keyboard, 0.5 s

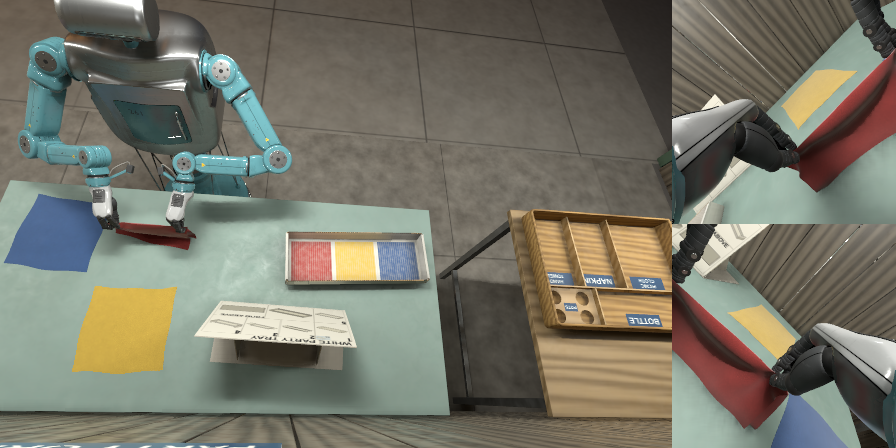R -571 1164 499, 3 97 -26, 10 -26 -96, 0, tips 16 35 125, 21 49 125, 4 46 125. L -371 1166 500, -3 96 -26, 10 26 96, 0, tips 16 -33 125, 21 -47 125, 4 -47 125. Base. Camera 2076, 11 90 42, 99 -13 0

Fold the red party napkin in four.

R> f18 w27 k3 L> f17 w26 k3
